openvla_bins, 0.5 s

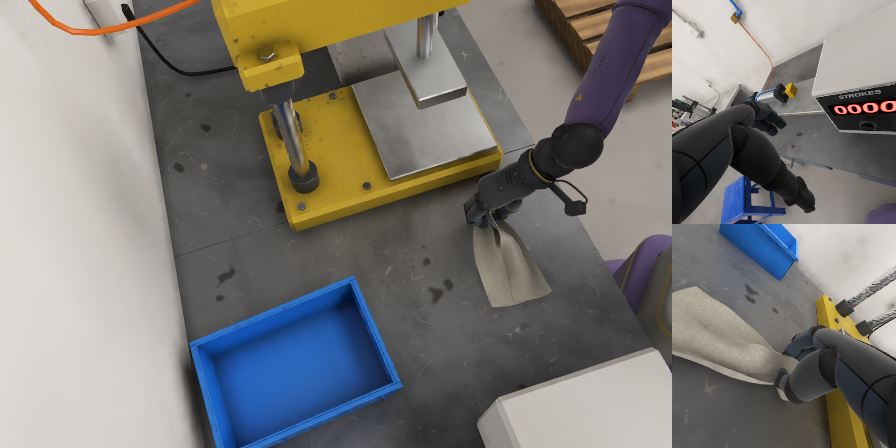R 270 -11 938, 11 45 89, -99 11 7, 0, tips 19 41 99, 26 56 103, 7 56 103. L 527 207 528, 11 45 89, 47 -81 35, 83, tips 17 11 104, 26 -92 107, 7 -92 107. Camera 868, -11 -45 -89

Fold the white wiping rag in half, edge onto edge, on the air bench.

124 128 128 128 129 128 120 126 101 136 128 147 134 128 138 131 128 128 128 128 128 128 255 128 128 128 128 128 128 128 128 128
